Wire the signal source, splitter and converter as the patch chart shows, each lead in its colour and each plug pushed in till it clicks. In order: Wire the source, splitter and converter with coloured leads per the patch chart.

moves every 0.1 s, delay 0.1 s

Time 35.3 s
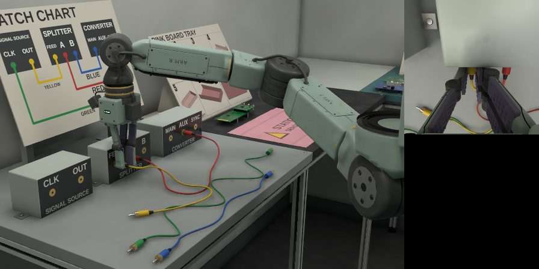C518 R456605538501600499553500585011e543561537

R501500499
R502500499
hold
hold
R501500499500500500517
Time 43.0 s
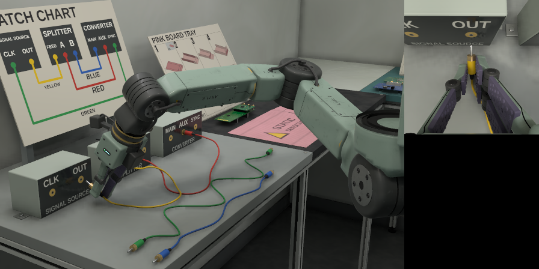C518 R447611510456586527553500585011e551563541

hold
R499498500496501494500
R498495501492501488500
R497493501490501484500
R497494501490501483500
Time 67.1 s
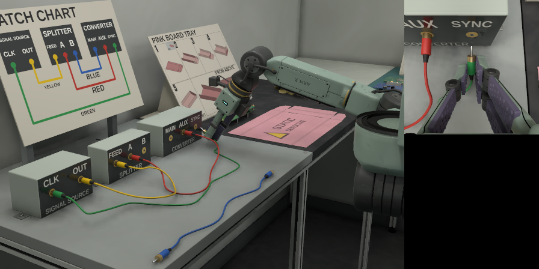C518 R506611605455585528553500585011e609582543

hold
R500498501497500495500
R499496501494500490500
R497495501492500487500
R497495501491500486500
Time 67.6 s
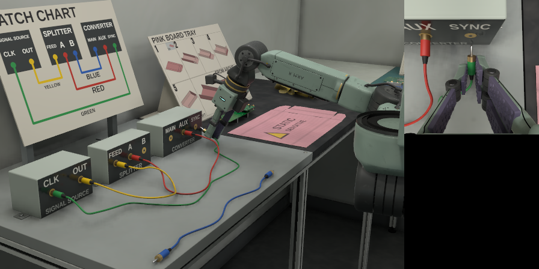C518 R506610606462590523553500585011e605579544

R497495501491500485500
R497494501492500486500
R497494502492500486500
R497495503492501486500
R496496502492501486500
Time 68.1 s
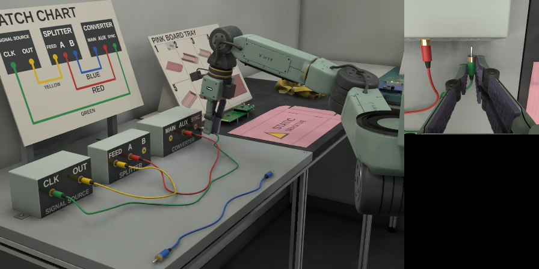C518 R505607607486599508553501585011e584569547

R496495502493500487500
R496496502496500492500
R496499502
R497501502
R495501503
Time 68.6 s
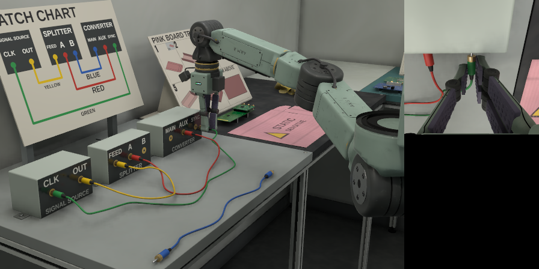C518 R503605608500600500554500584011e564565545

R493500505
R492500506
R491500506
R491500506
hold
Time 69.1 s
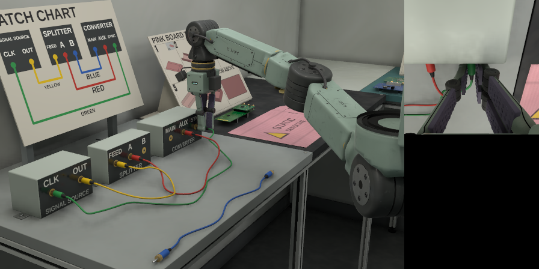C518 R501605609501600498553501584011e558565543

hold
hold
R499500501
R501500500
R502500499
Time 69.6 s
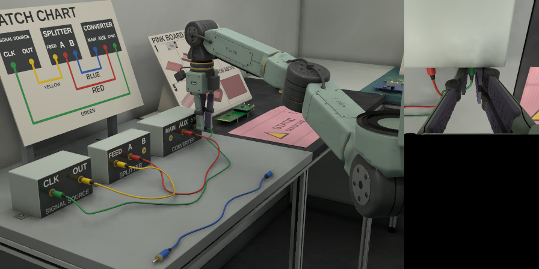C518 R500605609501600499554500584011e556565543

hold
hold
R501500500499500499517
hold
R501500500500500500500
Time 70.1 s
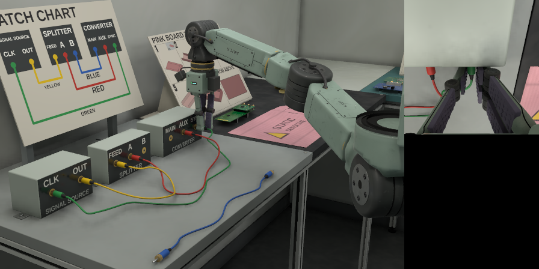C518 R500605609501600499554500584015e558565544

hold
hold
hold
R500499499
R503493497503499501500
R507486494506497503500
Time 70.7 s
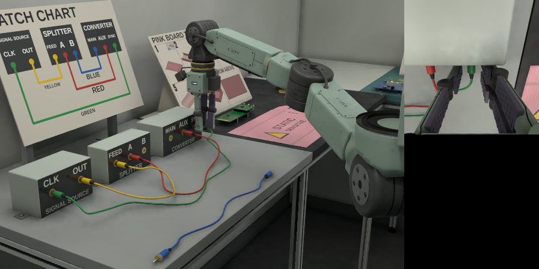C518 R500605609500600500554500584028e558565544

R510483490508492505500
R509486487510487505500
R507490483511485505500
R507492478510484506500
R507492472509483507500
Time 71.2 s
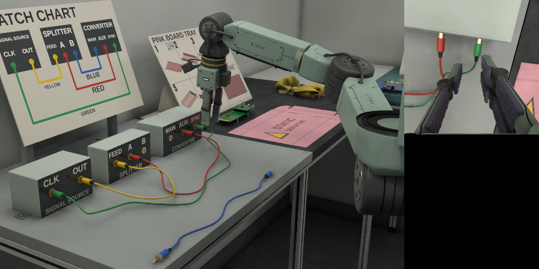C518 R504599603491598517538488592028e580562545

R506492466508483507500
R504494458505482507500e541510494
R504495451503481507500e537513494
R502496445499481506500
R500496442496482504500
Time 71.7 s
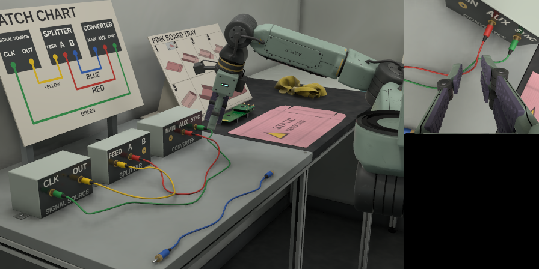C518 R507595582473594522509479597028e604565542

R497498440494482502500
R496499440493483501500
R495499440493485501500
R494500439494485501500
R494500439495486502500
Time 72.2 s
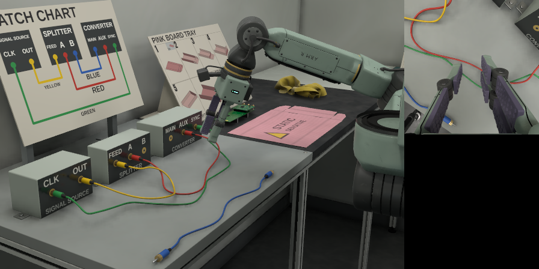C518 R506594551465594505482488598028e611569541

R493501440495486502500
R492501440495487502500
R491502440495487502500
R491502440496487502500
R491502441497487502500
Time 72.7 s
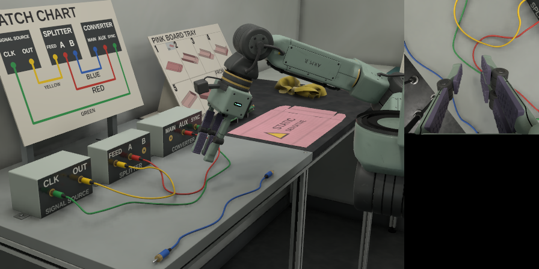C518 R502595521463592491460492591028e609572542

R490503440498487502500
R490504442498488502500
R489505441499487503500
R489505441500487503500
R488506442501486503500
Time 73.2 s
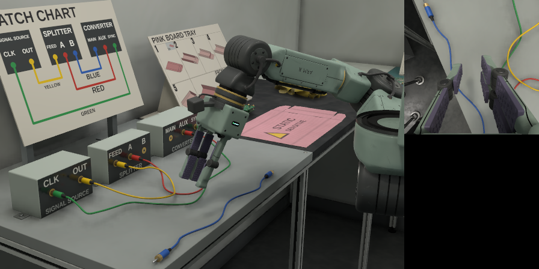C518 R497597490462591481441492580028e597571545

R488508443501485503500
R487511447503484504500
R487513453504483504500
R490512469504485504500
R494510485503488503500
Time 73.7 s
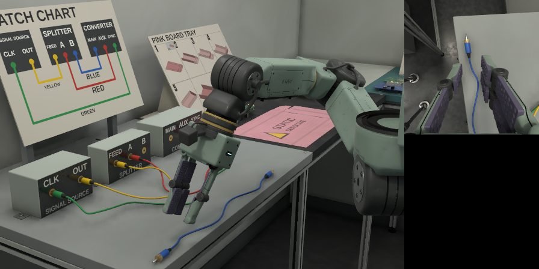C518 R492602464463590476422484561028e575565546

R497505496502494502500
hold
hold
hold
R495504497503500495500
